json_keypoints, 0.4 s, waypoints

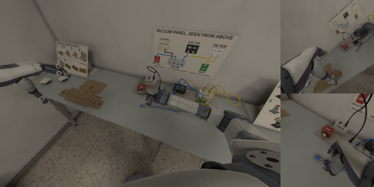R 563 -168 46, 10 35 -93, 95 -31 -2, 12, tips 17 28 106, 17 66 108, 7 44 74, -10 41 66, -21 39 60. L 459 220 377, 26 -22 -94, -72 60 -34, 96, tips 15 12 123, 21 -106 124, 4 -106 125, -13 -107 122, -28 -104 102. Base. Head -13 46. Camera 129 -18 617, 68 -16 -72, -23 -97 0
{"right": {"points": [551.5, -210.5, 157.9, 548.0, -163.1, 46.5, 578.8, -173.3, 45.9], "thumb": [16.9, 27.5, 106.0], "index": [17.5, 66.0, 107.6], "middle": [6.5, 43.8, 74.1], "ring": [-9.6, 40.5, 65.6], "little": [-21.0, 38.7, 59.9]}, "left": {"points": [427.8, 247.2, 489.5, 417.6, 255.4, 356.9, 501.1, 185.4, 396.9], "thumb": [15.0, 12.0, 123.1], "index": [21.1, -105.7, 124.2], "middle": [4.0, -106.2, 125.3], "ring": [-12.5, -106.9, 121.5], "little": [-28.1, -104.4, 102.2]}, "base": [0.0, 0.0, 0.000], "head": [-0.234, 0.801]}

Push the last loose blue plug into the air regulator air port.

{"right": {"points": [555.1, -199.6, 142.3, 551.9, -152.6, 30.8, 581.9, -162.5, 30.2], "thumb": [17.9, 28.5, 106.0], "index": [17.8, 66.5, 107.7], "middle": [6.5, 43.9, 73.3], "ring": [-9.6, 40.6, 65.4], "little": [-20.8, 38.6, 59.9]}, "left": {"points": [427.2, 246.8, 489.2, 417.1, 255.0, 356.6, 500.5, 185.1, 396.6]}, "base": [-0.1, 0.0, 0.000], "head": [-0.232, 0.801]}
